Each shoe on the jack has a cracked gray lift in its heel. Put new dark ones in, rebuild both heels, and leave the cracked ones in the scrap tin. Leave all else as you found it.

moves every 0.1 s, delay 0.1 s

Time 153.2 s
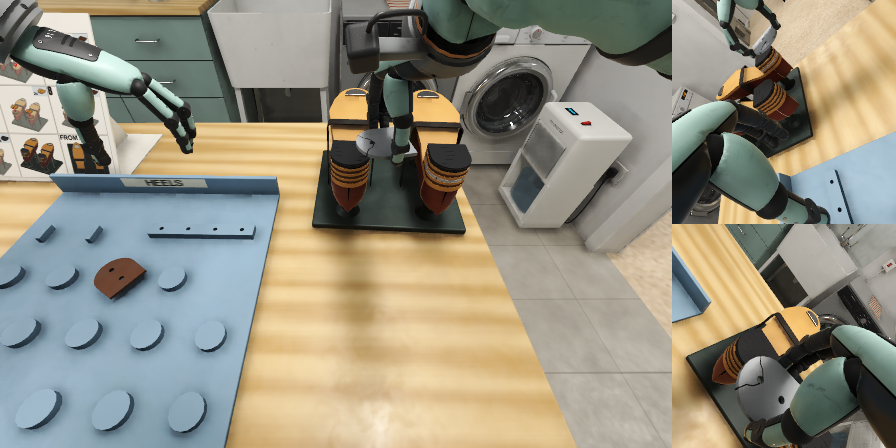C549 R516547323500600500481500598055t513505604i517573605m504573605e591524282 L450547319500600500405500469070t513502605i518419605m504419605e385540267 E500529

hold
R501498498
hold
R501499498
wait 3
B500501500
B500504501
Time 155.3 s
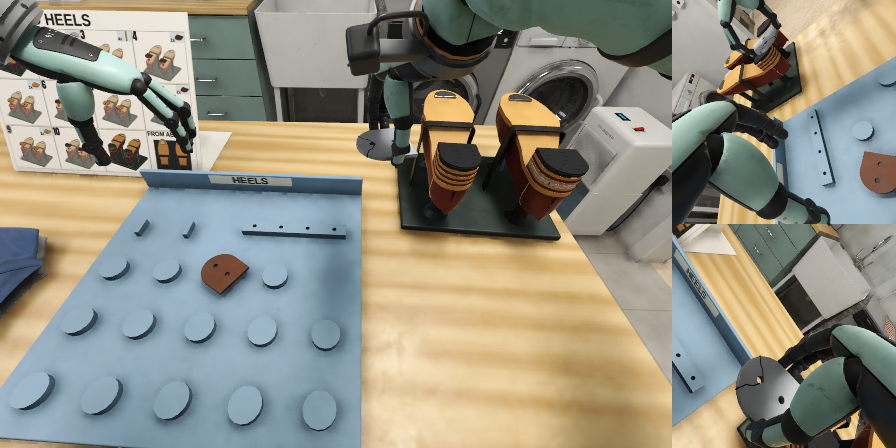C549 R516547323500600500481500598055t513505604i517573605m504573605e590524282 L450547319500600500405500469070t513502605i518419605m504419605e385540267 E500529

B501559510
B501562511
B500565511
B500567511
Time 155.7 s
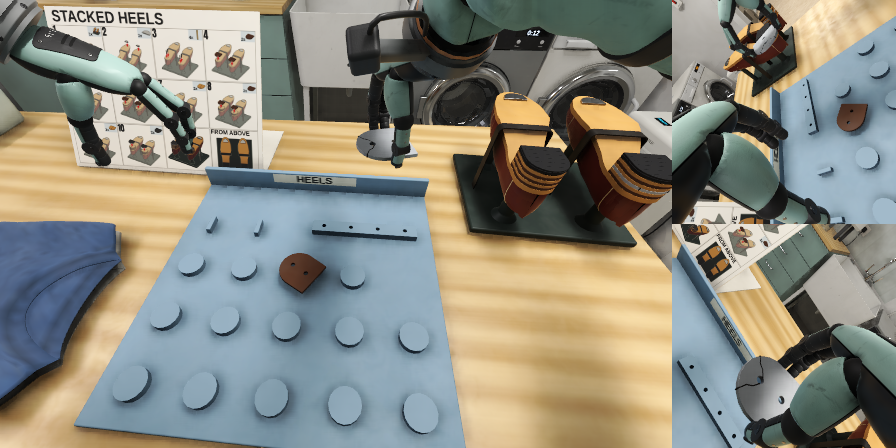C549 R516547323500600500481500598055t513505604i517573605m504573605e590524282 L450547319500600500405500469070t513502605i518419605m504419605e385540267 E500529

B501569512
B501570512
B500571512
B500573512
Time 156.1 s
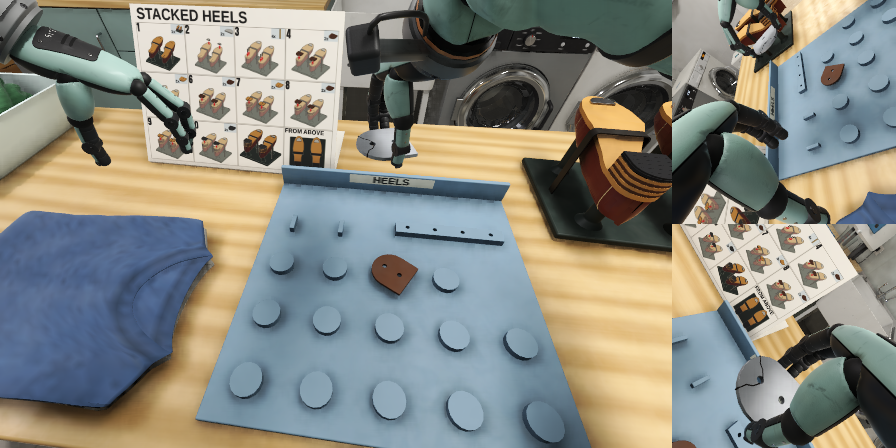C549 R516547323500600500481500598055t513505604i517573605m504573605e591524282 L450547319500600500405500469070t513502605i518419605m504419605e385540267 E500529

B501573512
B501573513
B500573513
B500573512
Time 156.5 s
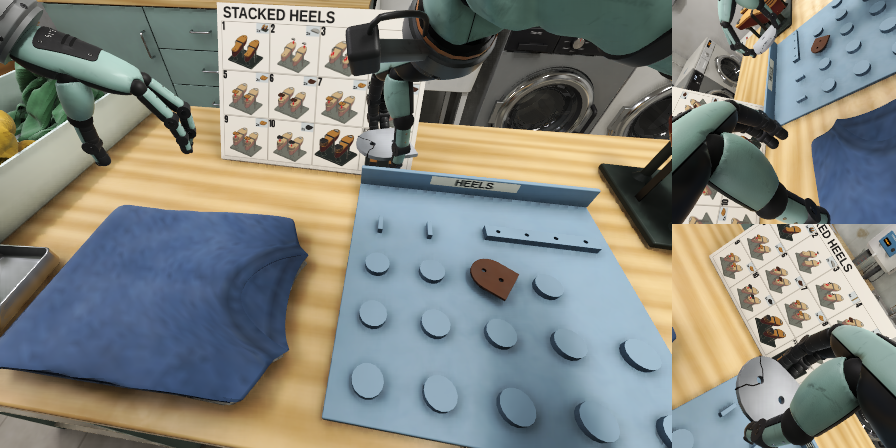C549 R516547323500600500481500598055t513505604i517573605m504573605e591524282 L450547319500600500405500469070t513502605i518419605m503419605e385540267 E500529

B500572512
B500570512
B500568512
B501567511
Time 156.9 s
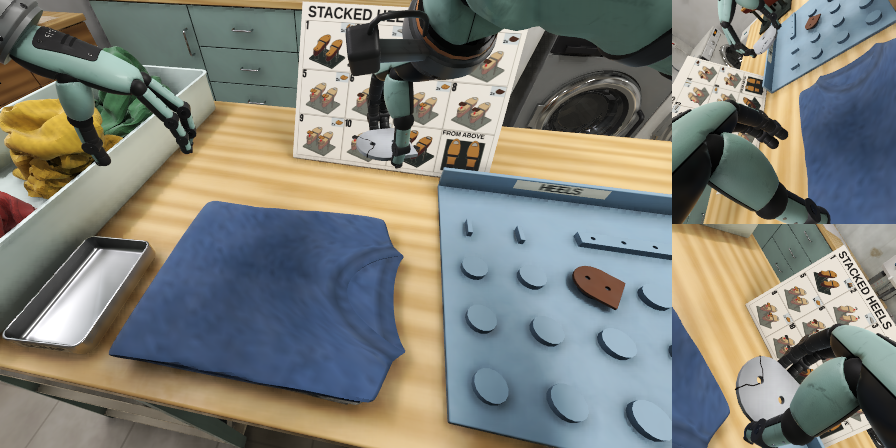C549 R516547323500600500481500598055t513505604i517573605m504573605e591524282 L450547318500600500405500469070t513502605i518419605m503419605e386540267 E500529

B501566511
B500563511
B500560510
B501557509
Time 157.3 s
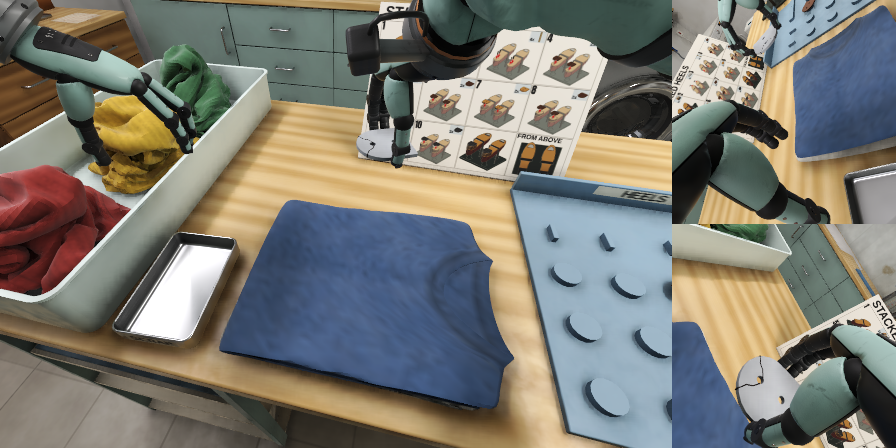C549 R516547323500600500481500598055t513505604i517573605m504573605e591524282 L450547318500600500405500469070t513502605i518419605m503419605e386540267 E500529

B501554509
B500550509
B500546508
B501542507
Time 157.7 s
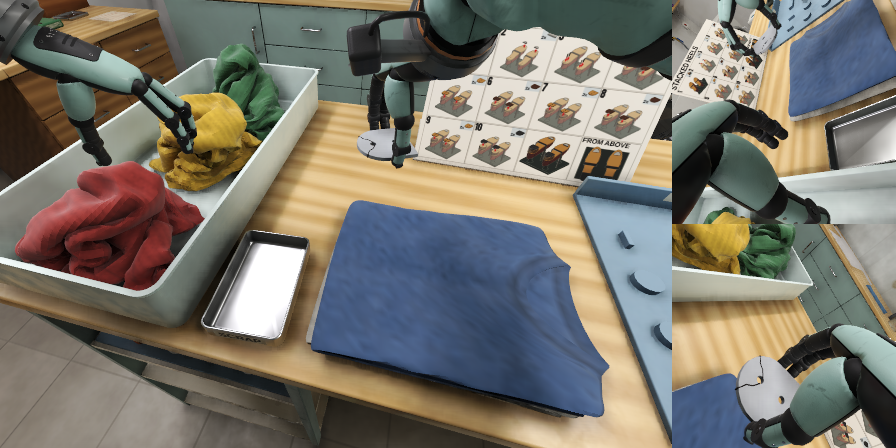C549 R516547323500600500481500598055t513505604i517573605m504573605e591524282 L450547319500600500405500469070t513502605i518419605m504419605e386540267 E500529

B501538506
B500534506
B500529505
B500525504
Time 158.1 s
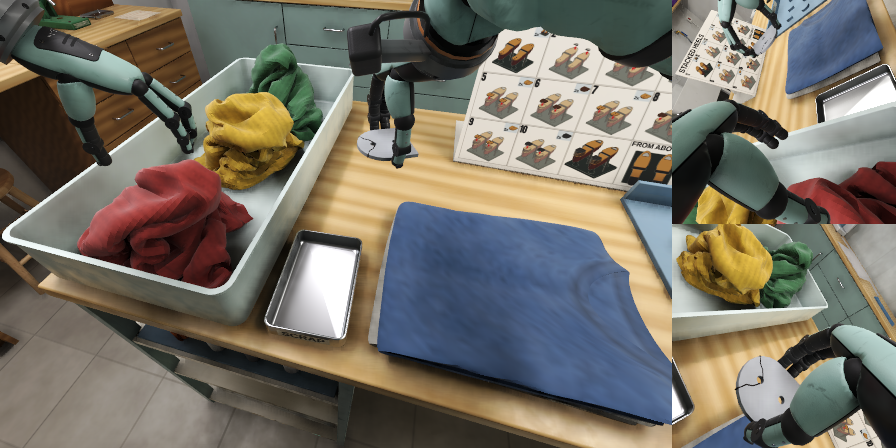C549 R517547323500600500481500598055t513505604i517573605m504573605e591524282 L450547319500600500405500469070t513502605i518419605m503419605e386540267 E500529

B500520504
B500515503
B500510501
B500505500
